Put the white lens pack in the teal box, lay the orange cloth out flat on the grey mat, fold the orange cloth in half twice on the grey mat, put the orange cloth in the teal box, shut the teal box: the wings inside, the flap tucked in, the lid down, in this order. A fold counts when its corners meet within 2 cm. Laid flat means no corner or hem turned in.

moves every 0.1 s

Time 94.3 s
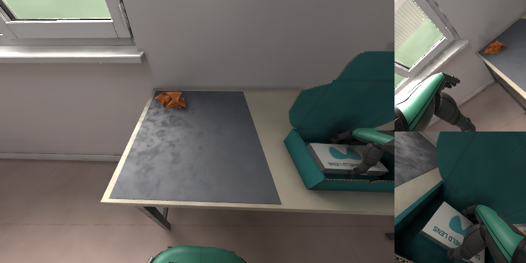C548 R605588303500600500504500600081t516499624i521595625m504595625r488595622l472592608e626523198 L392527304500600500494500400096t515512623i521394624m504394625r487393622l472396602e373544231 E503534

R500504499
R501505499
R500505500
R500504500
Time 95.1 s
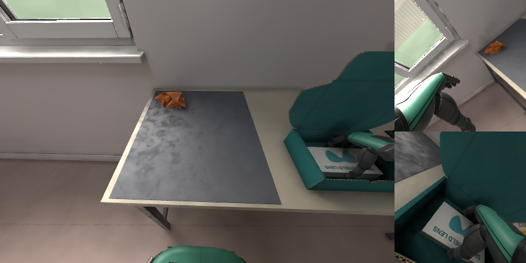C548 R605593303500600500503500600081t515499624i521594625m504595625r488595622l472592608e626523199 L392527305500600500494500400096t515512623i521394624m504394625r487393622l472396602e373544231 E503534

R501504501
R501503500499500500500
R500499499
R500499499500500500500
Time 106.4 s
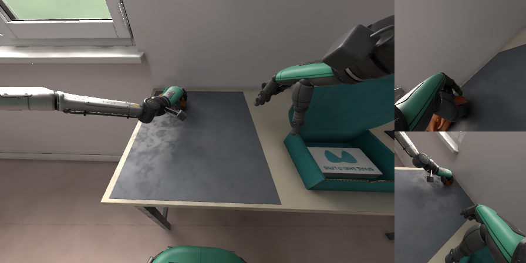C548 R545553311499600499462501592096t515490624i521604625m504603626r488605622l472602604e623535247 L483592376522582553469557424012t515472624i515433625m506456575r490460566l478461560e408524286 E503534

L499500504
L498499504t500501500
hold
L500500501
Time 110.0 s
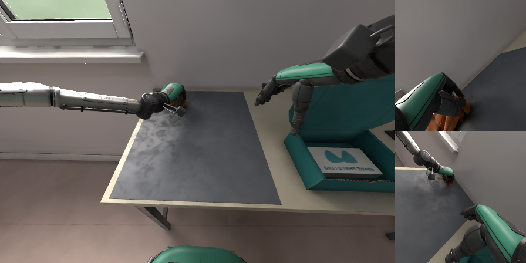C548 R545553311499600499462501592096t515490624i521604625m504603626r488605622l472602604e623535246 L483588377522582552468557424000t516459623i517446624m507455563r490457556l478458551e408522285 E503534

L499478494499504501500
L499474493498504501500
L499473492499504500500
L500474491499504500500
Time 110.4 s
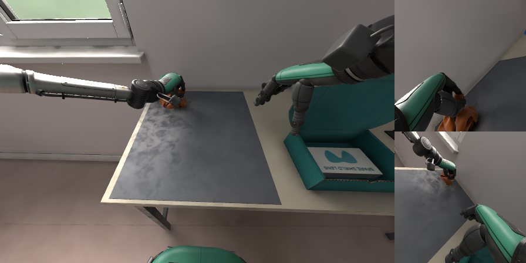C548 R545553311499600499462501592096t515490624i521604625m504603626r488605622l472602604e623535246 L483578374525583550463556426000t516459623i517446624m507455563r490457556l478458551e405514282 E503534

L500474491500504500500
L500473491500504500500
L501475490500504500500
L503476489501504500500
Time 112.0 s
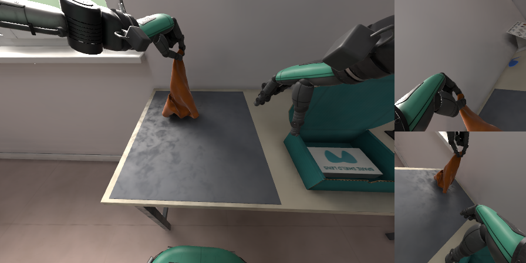C548 R545553311499600499462501592096t515490624i521604625m504603626r488605622l472602604e623535246 L487534355537580547450560438000t517459623i517446624m507455563r490457556l478458551e399488260 E503534

L502474490501502499500
L503474490501502498500
L501475490501503498500
L500475490502502499500
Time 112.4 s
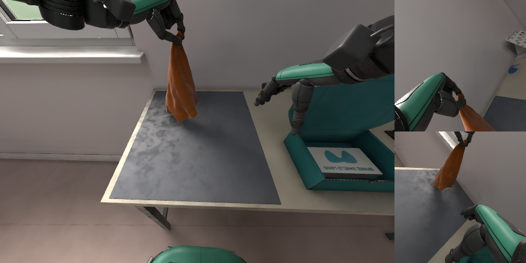C548 R545553311499600499462501592096t515490624i521604625m504603626r488605622l472602604e623535246 L488523351541578547449562440000t517459623i517446624m507455563r490457556l478458551e400483254 E503534

L500477491502502499500
L501481492
L501486494501501499500
L501490496
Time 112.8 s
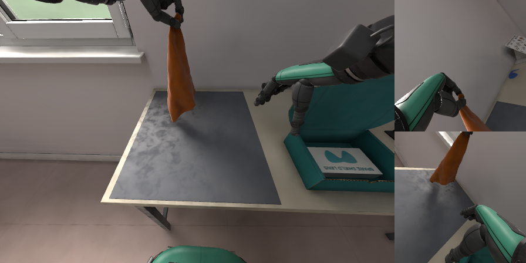C548 R545553311499600499462501592096t515490624i521604625m504603626r488605622l472602604e623535247 L489514347543577548449564443000t517459623i517446624m507455563r490457556l478458551e400480249 E503534

L500495498
hold
hold
hold
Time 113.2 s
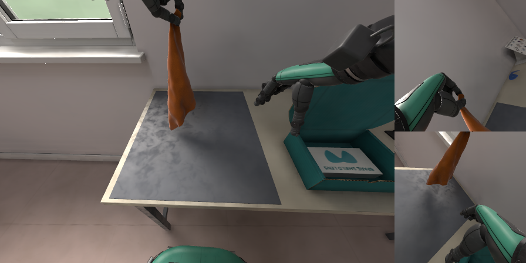C548 R545553311499600499462501592096t515490624i521604625m504603626r488605622l472602604e623535246 L489513347543576548449564443000t517459623i517446624m507455563r490457556l478458551e401479248 E503534

hold
hold
hold
hold
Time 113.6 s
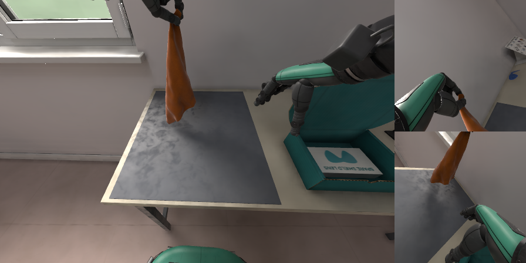C548 R545553311499600499462501592096t515490624i521604625m504603626r488605622l472602604e623535246 L489513347543576548449564443000t517459623i517446624m507455563r490457556l478458551e401479248 E503534

hold
hold
hold
hold
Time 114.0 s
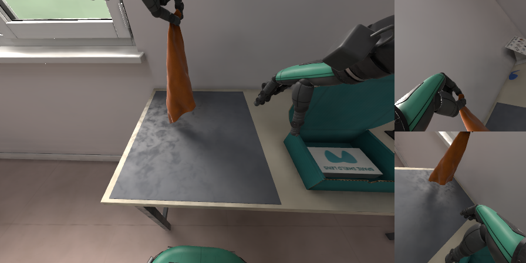C548 R545553311499600499462501592096t515490624i521604625m504603626r488605622l472602604e623535246 L489513347543576548449564443000t517459623i517446624m507455563r490457556l478458551e401479248 E503534

hold
hold
hold
hold
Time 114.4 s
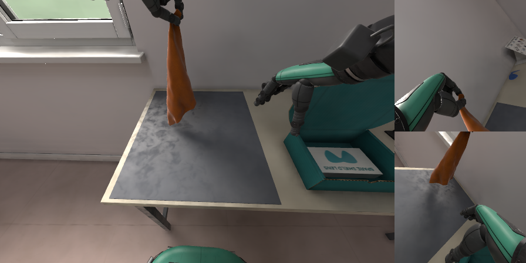C548 R545553311499600499462501592096t515490624i521604625m504603626r488605622l472602604e623535246 L489513347543576548449564443000t517459623i517446624m507455563r490457556l478458551e401479248 E503534

hold
hold
hold
hold
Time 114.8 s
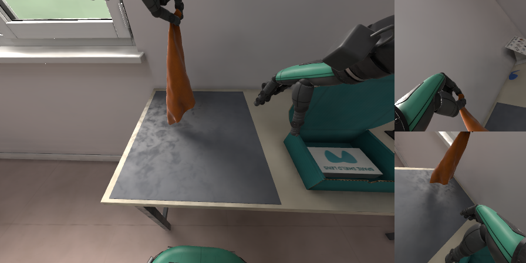C548 R545553311499600499462501592096t515490624i521604625m504603626r488605622l472602604e623535246 L489513347543576548449564443000t517459623i517446624m507455563r490457556l478458551e401479248 E503534

hold
hold
hold
hold
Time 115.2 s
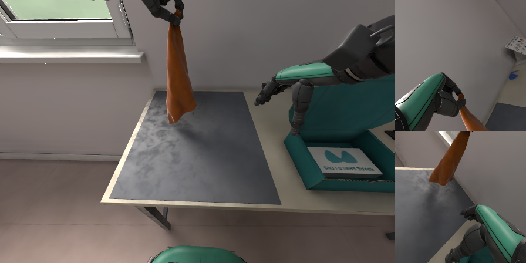C548 R545553311499600499462501592096t515490624i521604625m504603626r488605622l472602604e623535246 L489513347543576548449564443000t517459623i517446624m507455563r490457556l478458551e401479248 E503534

hold
hold
hold
hold
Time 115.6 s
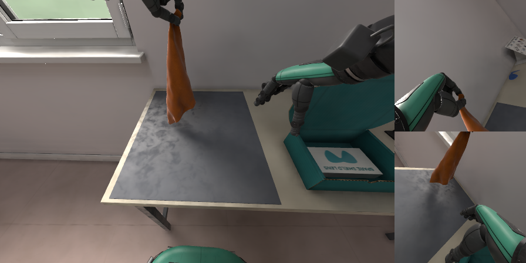C548 R545553311499600499462501592096t515490624i521604625m504603626r488605622l472602604e623535246 L489513347543576548449564443000t517459623i517446624m507455563r490457556l478458551e401479248 E503534

hold
hold
hold
hold
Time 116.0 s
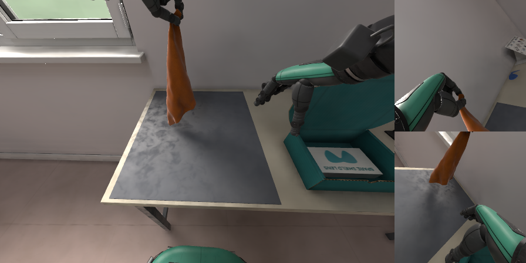C548 R545553311499600499462501592096t515490624i521604625m504603626r488605622l472602604e623535246 L489513347543576548449564443000t517459623i517446624m507455563r490457556l478458551e401479248 E503534

hold
hold
hold
hold
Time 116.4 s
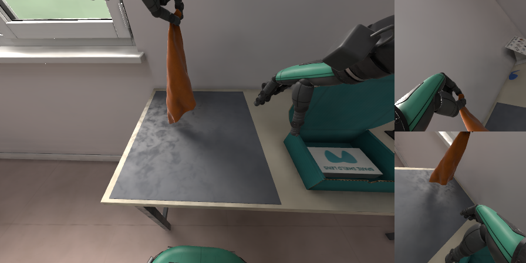C548 R545553311499600499462501592096t515490624i521604625m504603626r488605622l472602604e623535246 L489513347543576548449564443000t517459623i517446624m507455563r490457556l478458551e401479248 E503534

hold
hold
hold
hold
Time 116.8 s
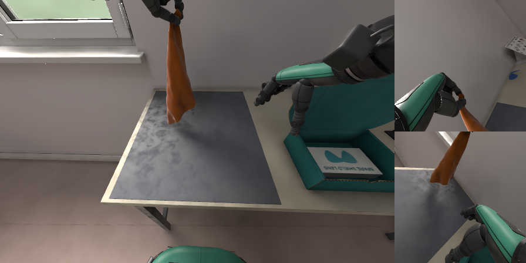C548 R545553311499600499462501592096t515490624i521604625m504603626r488605622l472602604e623535246 L489513347543576548449564443000t517459623i517446624m507455563r490457556l478458551e401479248 E503534

hold
hold
hold
hold
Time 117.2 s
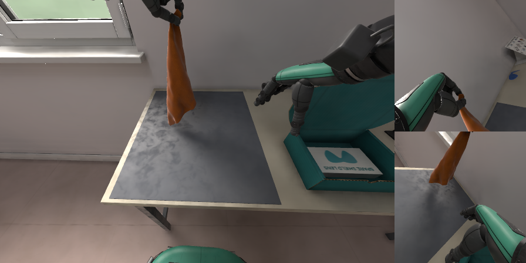C548 R545553311499600499462501592096t515490624i521604625m504603626r488605622l472602604e623535246 L489513347543576548449564443000t517459623i517446624m507455563r490457556l478458551e401479248 E503534

hold
hold
hold
hold
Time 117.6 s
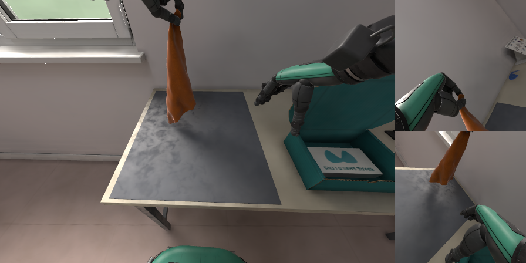C548 R545553311499600499462501592096t515490624i521604625m504603626r488605622l472602604e623535246 L489513347543576548449564443000t517459623i517446624m507455563r490457556l478458551e401479248 E503534

hold
hold
hold
hold
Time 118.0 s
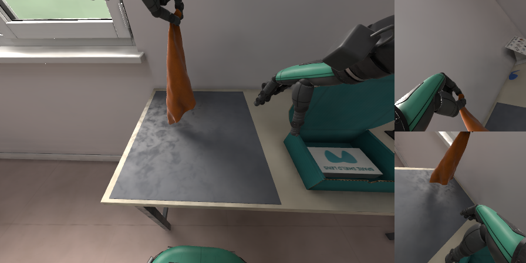C548 R545553311499600499462501592096t515490624i521604625m504603626r488605622l472602604e623535246 L489513347543576548449564443000t517459623i517446624m507455563r490457556l478458551e401479248 E503534

hold
hold
hold
hold
hold
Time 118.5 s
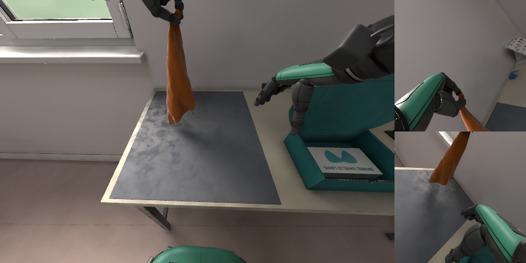C548 R545553311499600499462501592096t515490624i521604625m504603626r488605622l472602604e623535246 L489513347543576548449564443000t517459623i517446624m507455563r490457556l478458551e401479248 E503534

hold
hold
hold
hold
hold
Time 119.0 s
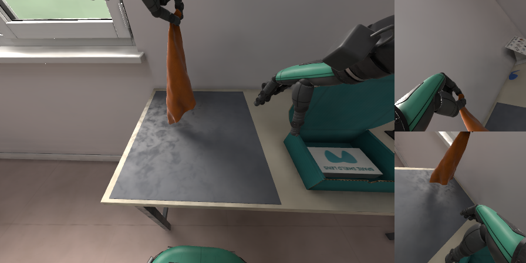C548 R545553311499600499462501592096t515490624i521604625m504603626r488605622l472602604e623535246 L489513347543576548449564443000t517459623i517446624m507455563r490457556l478458551e401479248 E503534

hold
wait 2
Ri499500500m500495500r500499500
Rt500499500i497501500m500475495r500482500l500495502
Rt500498500i495502499m501450477r501452488l502470505
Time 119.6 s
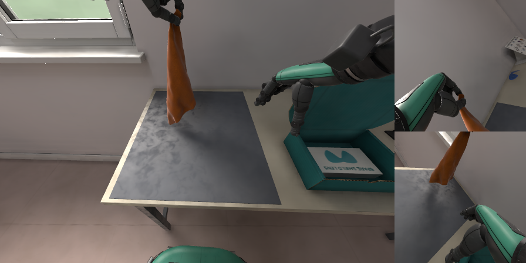C548 R545553311499600499462501592095t515490624i520604625m504595625r488600622l472601604e623535246 L489513347543576548449564443000t517459623i517446624m507455563r490457556l478458551e401479248 E503534

Ri495502499m502450458r502439459l507442487
Rm501468456r502456449l506444460
Rt500499500m501488472r501483461l502469452
Rl502494470
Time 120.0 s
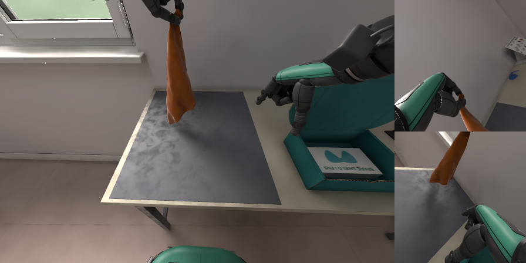C548 R545553311499600499462501592072t515488623i515605624m506545578r490540574l477537572e623535246 L489513347543576548449564443000t517459623i517446624m507455563r490457556l478458551e401479248 E503534

Rm500499496r501500494l501502489
Rt500505501i500499500r501501496l501501496
R499500500t500511502i500494502 L500499499500502500500
R498501502499499501500t500512501i500489501 L499499498500503500500
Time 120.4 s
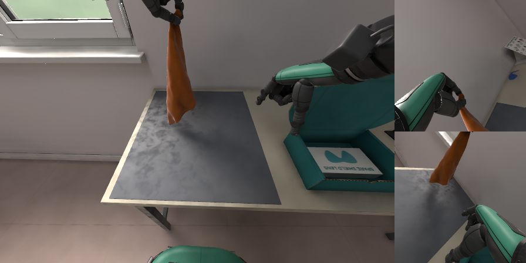C548 R545553311499600499462501592066t515493624i515604624m506544574r490540567l479539560e623535247 L489513347544576547448564444000t517459623i517446624m507455563r490457556l478458551e400479248 E503534

R496501504498499503500t500513500i500485501 L498499498500505501500
R495500505498499505500t500510500i500488500 L497499498500506501500
R493500507498499506500t500511500i500490500 L496499497500508500500
R492501509497499507500t500513500i500488500 L496498496500510500500e490512505
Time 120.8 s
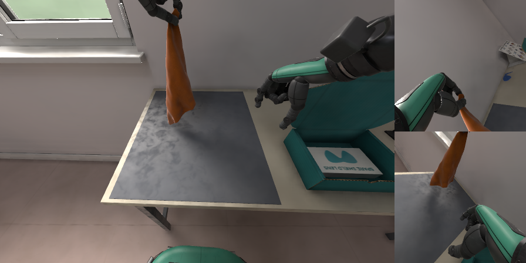C548 R543553313493600496460501592043t515507625i515587626m506544574r491541567l479539559e622536248 L488513345547577543443564449000t517459623i517446624m507455563r490457556l478458551e398482248 E503534

R491501511496498507500i500488500 L496498497500511501500
R491501511496498507500t500504500i500497500r499500499 L496499497499511501500
R491501511497499507500t500497500i500499500 L496498496499511501500
R492501511497499507500t500502500i500498500 L496497495500510501500
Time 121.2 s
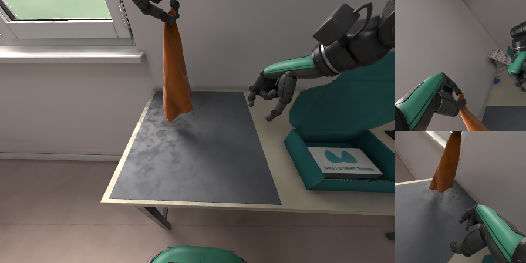C548 R538554318483598490458502591031t515515625i515579626m506544574r490540566l479539559e620538252 L486512343552578535434563458000t517459623i517446624m507455563r490457556l478458551e396485251 E503534

R492501511497498507500t500505499i500492499m500500499r500500499 L497497495500510501500
R492501511497498507500t499500500i500499500m501500500r501500500 L497499495500511501500
R492501512496499508500t500501500i499500500 L496499497500511501500
R492501512496499508500m500500501 L496498497500511500500
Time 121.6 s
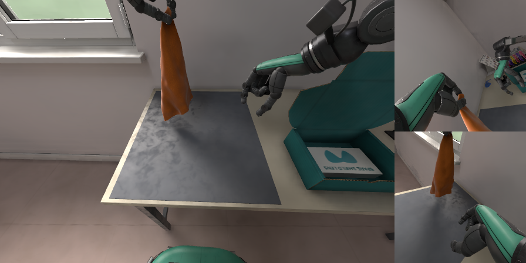C548 R534554323472595484455502589028t515517624i515576625m507544574r491540566l479539559e618540256 L485511341556579526428562469000t517459623i517446624m507455563r490457556l478458551e395488253 E503534

R492501510497499507500r499500500 L497498497499511500500
R492501509497498507500t500501500r499500500 L497498497499510501500
R492501510497498507500 L497498497500510501500e502505510
R492501511496499507500 L497498497500511501500
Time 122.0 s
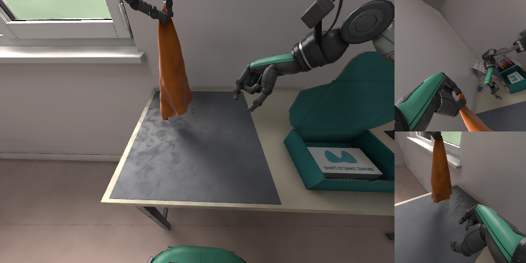C547 R530555327463590478453502588027t515518624i515576625m506544574r490540566l479539559e615543260 L483511340559579517423561481000t517459623i517446624m507455563r490457556l478458551e396490257 E503534

R491502511496499507500 L496498497499511501500
R492502511497499508500 L497498496499511501500
R493501511497498508500 L497498495500511501500
R493501511497498507500 L497497495500510501500
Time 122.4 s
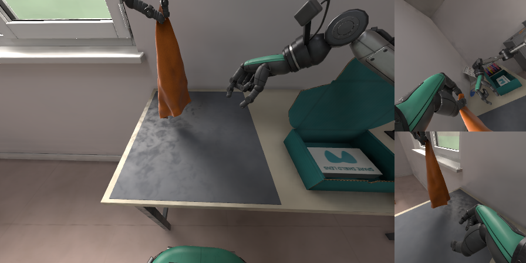C547 R526555332454584472450502587027t515518624i515576625m506544574r490540566l479539559e611546263 L482510338559580506420560494000t517459623i517446624m507455563r490457556l478458551e398491261 E503534

R491501511496499507500 L497497496500510500500
R490501512496499507500 L497497497500511500500
R491502512497499507500 L497498497499511501500
R492503512497499507500 L497498496499511501500
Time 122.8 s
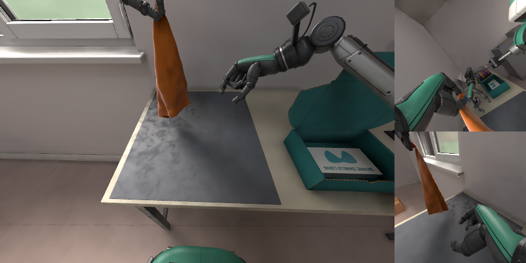C547 R522556337446577466448501586027t515518624i515576625m506544574r490540566l479539559e607549267 L481509336559581497419559507000t517459623i517446624m507455563r490457556l478458551e402491266 E503534

R492502511496499507500 L497498495500511501500
R491500510496498508500 L497498495500510501500
R492500509497498507500 L497498496500509501500
R494501508498499505500 L498499497499509501500e507506511
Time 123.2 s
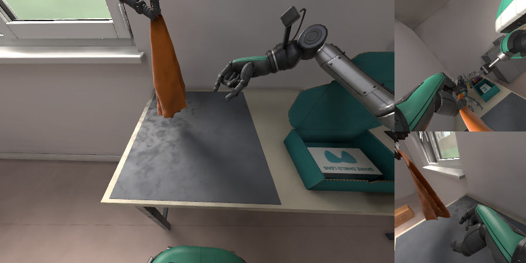C547 R518556341439568460446501584027t515518624i515576625m506544574r490540566l479539559e602552271 L479509334557582488421558519000t517459623i517446624m507455563r490457556l478458551e405492270 E503534

R496501506498500504500 L498499498499507501500
R497501504498500503500 L498499499500505501500e504506507
R498501501499500502500
R499500500500500501500 L500499500500501500500
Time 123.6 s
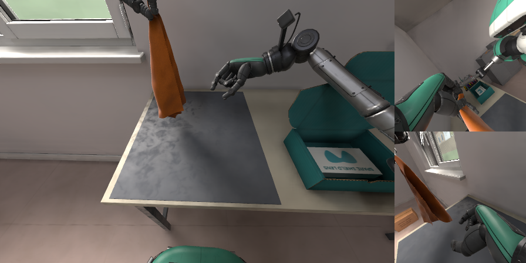C548 R517557343436564458445500584027t515518624i515576625m506544574r490540566l479539559e599553273 L478508333555582483422557525000t517459623i517446624m507455563r490457556l478458551e407494273 E503534

R500499500
hold
hold
hold
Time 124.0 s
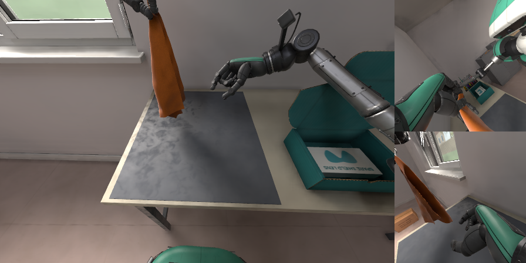C548 R517557343436564458445500584027t515518624i515576625m506544574r490540566l479539559e599553273 L478508333555582483422557525000t517459623i517446624m507455563r490457556l478458551e407494274 E503534

hold
hold
hold
hold
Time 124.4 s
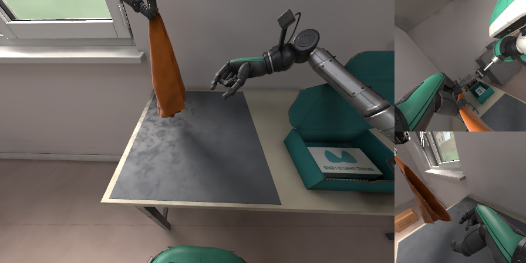C548 R517557343436564458445500584027t515518624i515576625m506544574r490540566l479539559e599553273 L478508333555582483422557525000t517459623i517446624m507455563r490457556l478458551e407494274 E503534

hold
hold
hold
hold
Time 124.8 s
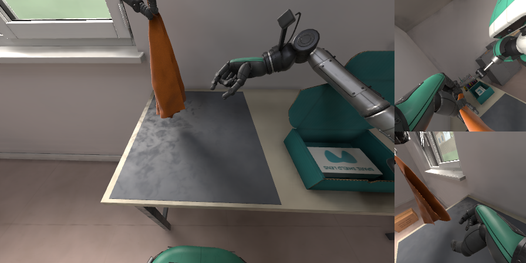C548 R517557343436564458445500584027t515518624i515576625m506544574r490540566l479539559e599553273 L478508333555582483422557525000t517459623i517446624m507455563r490457556l478458551e407494274 E503534

hold
hold
hold
hold
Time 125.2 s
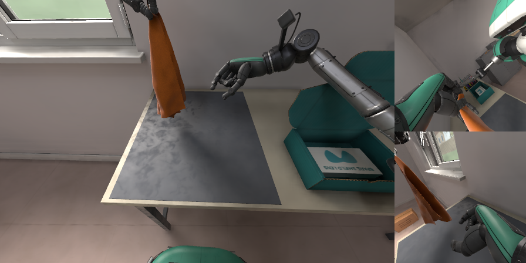C548 R517557343436564458445500584027t515518624i515576625m506544574r490540566l479539559e599553273 L478508333555582483422557525000t517459623i517446624m507455563r490457556l478458551e407494274 E503534

hold
hold
hold
hold
hold
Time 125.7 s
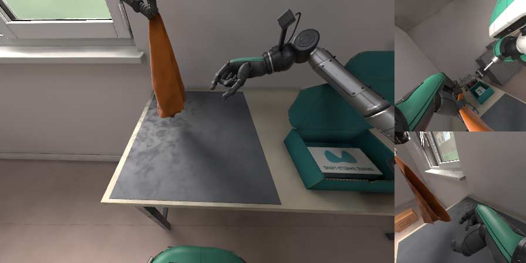C548 R517557343436564458445500584027t515518624i515576625m506544574r490540566l479539559e599553273 L478508333555582483422557525000t517459623i517446624m507455563r490457556l478458551e407494274 E503534

hold
hold
hold
hold
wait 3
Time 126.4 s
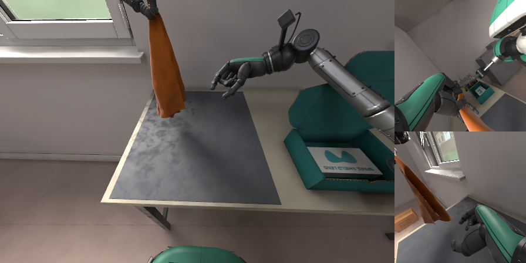C548 R517557343436564458445500584027t515518624i515576625m506544574r490540566l479539559e599553273 L478508333555582483422557525000t517459623i517446624m507455563r490457556l478458551e407494274 E503534

hold
hold
hold
hold
hold
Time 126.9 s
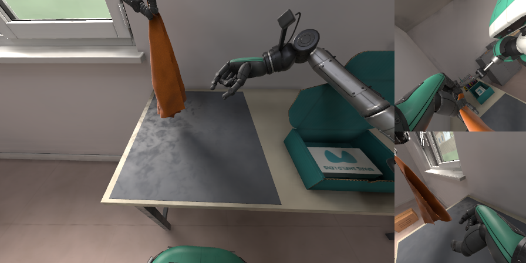C548 R517557343436564458445500584027t515518624i515576625m506544574r490540566l479539559e599553273 L478508333555582483422557525000t517459623i517446624m507455563r490457556l478458551e407494274 E503534

hold
hold
hold
hold
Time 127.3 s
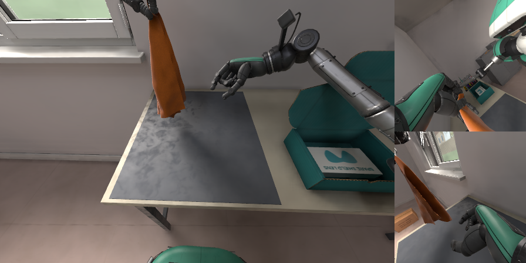C548 R517557343436564458445500584027t515518624i515576625m506544574r490540566l479539559e599553273 L478508333555582483422557525000t517459623i517446624m507455563r490457556l478458551e407494274 E503534

hold
hold
hold
hold
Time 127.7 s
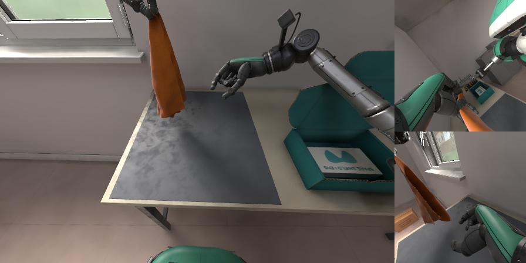C548 R517557343436564458445500584027t515518624i515576625m506544574r490540566l479539559e599553273 L478508333555582483422557525000t517459623i517446624m507455563r490457556l478458551e407494274 E503534

hold
hold
hold
hold
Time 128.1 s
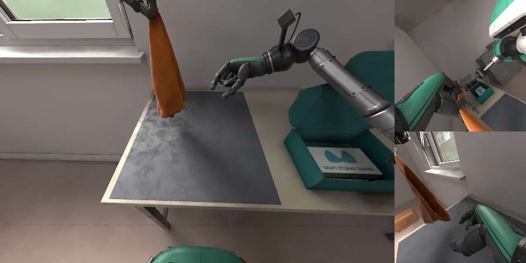C548 R517557343436564458445500584027t515518624i515576625m506544574r490540566l479539559e599553273 L478508333555582483422557525000t517459623i517446624m507455563r490457556l478458551e407494274 E503534

hold
hold
hold
hold
hold
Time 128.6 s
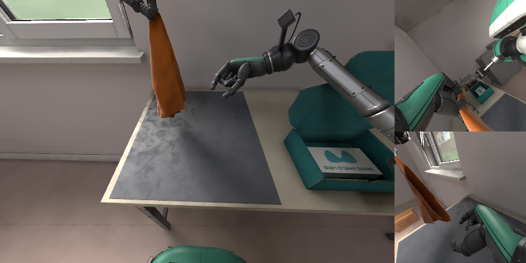C548 R517557343436564458445500584027t515518624i515576625m506544574r490540566l479539559e599553273 L478508333555582483422557525000t517459623i517446624m507455563r490457556l478458551e407494274 E503534

hold
hold
hold
hold
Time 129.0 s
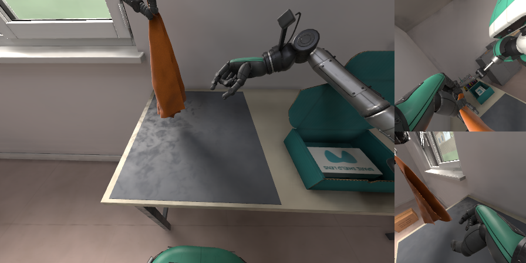C548 R517557343436564458445500584027t515518624i515576625m506544574r490540566l479539559e599553273 L478508333555582483422557525000t517459623i517446624m507455563r490457556l478458551e407494274 E503534

hold
hold
hold
hold
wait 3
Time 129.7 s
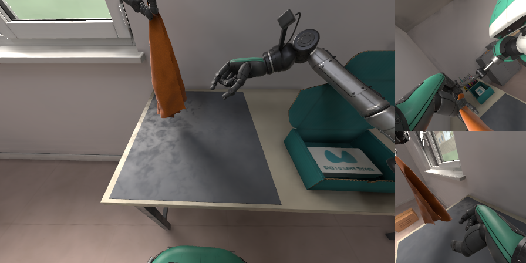C548 R517557343436564458445500584027t515518624i515576625m506544574r490540566l479539559e599553273 L478508333555582483422557525000t517459623i517446624m507455563r490457556l478458551e407494274 E503534

hold
hold
hold
hold
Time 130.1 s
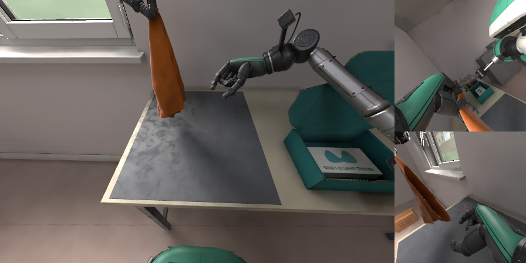C548 R517557343436564458445500584027t515518624i515576625m506544574r490540566l479539559e599553273 L478508333555582483422557525000t517459623i517446624m507455563r490457556l478458551e407494274 E503534

hold
hold
hold
R498499498500501501500t500503500i501496500
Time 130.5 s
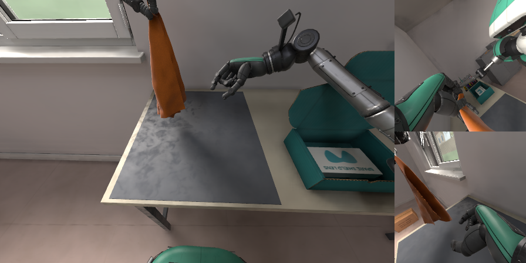C548 R517557343436564458445500584027t515518624i515576625m506544574r490540566l479539559e599553273 L478508333555582483422557525000t517459623i517446624m507455563r490457556l478458551e407494274 E503534

R495499495499503502500t500509500i501495500
R492498493499505503500t500505500i500495500
R489497492499507504500t500505500i500495500e509501492
R486499490498508504500t500504500i500495500
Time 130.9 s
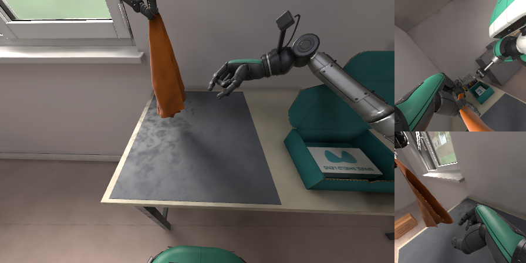C548 R513556341430561462452499587018t515524625i515571626m506544574r490540566l479539559e602554270 L478508333555582483422557525000t518459623i517446624m507455563r490457556l478458551e407494274 E503534

R484500489497509505500t500501500i500497500
R483501490497510506500t500505499i500494499m500500499
R482501491498510506500t500502500i500498500m500500499
R482500491498510506500t500506499i500494499
